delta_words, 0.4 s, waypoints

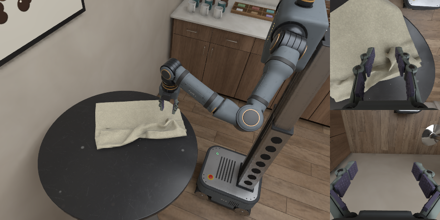R 371 490 1387, 0 100 0, -38 0 -93, 106. L 54 757 725, 1 100 9, 95 2 -31, 43. Camera 1908, 4 73 69, 100 -5 0

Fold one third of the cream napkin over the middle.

R near 1 tipaway 0 open 1 L right 2 down 7 away 8 tipnear 1 ccw 20 tipright 1 open 3
